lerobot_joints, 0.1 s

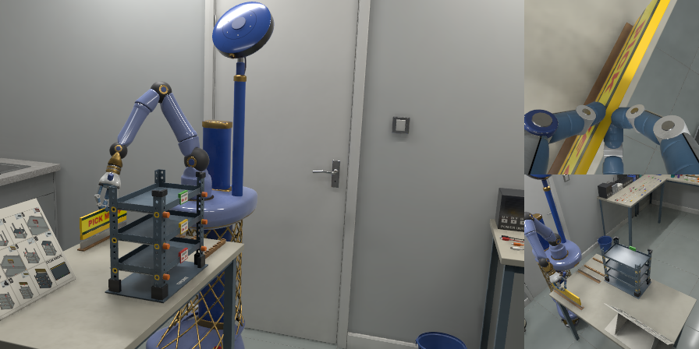R joints -91 -25 -133 130 13 14 28, 405 -250 130, 47 1 -88, 2 -100 0, 3, tips 0 -14 145, 5 5 144, -5 5 144. Torso joints 588. Base. Camera 2270 1067 738, -93 -32 -20, -33 94 3
{"j1.pos": -90.6, "j2.pos": -24.7, "j3.pos": -133.1, "j4.pos": 130.2, "j5.pos": 13.2, "j6.pos": 14.0, "j7.pos": 28.1, "grip.pos": 2, "thumb_x.pos": 0.0, "thumb_y.pos": -14.4, "thumb_z.pos": 145.3, "index_x.pos": 4.6, "index_y.pos": 4.9, "index_z.pos": 144.4, "middle_x.pos": -5.3, "middle_y.pos": 5.0, "middle_z.pos": 143.6, "t1.pos": 588.1, "forward.pos": 0.0, "left.pos": 0.0, "turn_left.pos": 0.0}

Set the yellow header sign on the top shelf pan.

{"j1.pos": -90.1, "j2.pos": -24.2, "j3.pos": -132.5, "j4.pos": 130.3, "j5.pos": 13.4, "j6.pos": 14.4, "j7.pos": 28.1, "grip.pos": 22, "thumb_x.pos": 0.0, "thumb_y.pos": 13.8, "thumb_z.pos": 126.5, "index_x.pos": -25.3, "index_y.pos": -15.0, "index_z.pos": 114.3, "middle_x.pos": 23.3, "middle_y.pos": -13.2, "middle_z.pos": 115.4, "t1.pos": 588.2, "forward.pos": 0.0, "left.pos": 0.0, "turn_left.pos": 0.0}
